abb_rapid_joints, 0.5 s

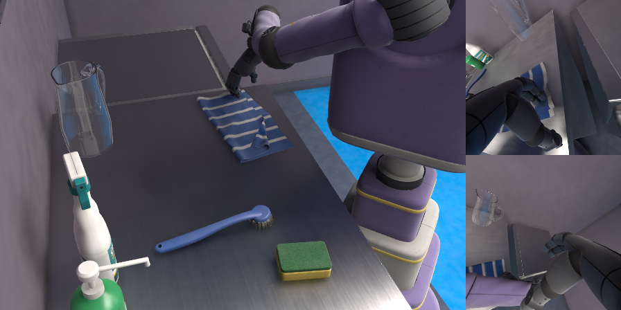R joints 118 4 -84 98 -100 96 -87, 409 60 421, 0 0 -100, 100 0 0, 83, tips 17 -11 104, 26 92 107, 7 92 107. L joints 59 -4 -81 61 38 -104 139, 478 24 22, -4 -16 -99, -24 -96 16, 62, tips 17 -1 106, 26 -79 106, 7 -79 106. Torso joints 485. Camera -97 1112 743, 38 -68 -62, -87 -49 0
T_ROB_R: MoveAbsJ [117.9,3.6,-84.5,97.6,-100.4,96.1,-87.1], vmax, fine, tool0;
T_ROB_R: g_MoveTo 82.6;
T_ROB_R: Set_thumb [16.7,-10.7,104.2];
T_ROB_R: Set_index [26.3,91.8,106.6];
T_ROB_R: Set_middle [7.2,91.8,106.6];
T_ROB_L: MoveAbsJ [59.0,-3.6,-81.0,60.7,38.1,-103.9,138.8], vmax, fine, tool0;
T_ROB_L: g_MoveTo 62.4;
T_ROB_L: Set_thumb [16.7,-1.1,105.7];
T_ROB_L: Set_index [26.3,-79.1,106.3];
T_ROB_L: Set_middle [7.2,-79.1,106.3];
Set_torso [485.0];

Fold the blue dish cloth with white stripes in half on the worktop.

T_ROB_R: MoveAbsJ [117.9,3.6,-84.5,97.6,-100.4,96.1,-87.0], vmax, fine, tool0;
T_ROB_L: MoveAbsJ [62.1,1.7,-82.5,70.4,43.4,-107.6,141.5], vmax, fine, tool0;
T_ROB_L: g_MoveTo 62.3;
T_ROB_L: Set_thumb [16.6,-1.1,105.1];
T_ROB_L: Set_index [26.3,-79.6,106.6];
T_ROB_L: Set_middle [7.2,-79.1,107.3];
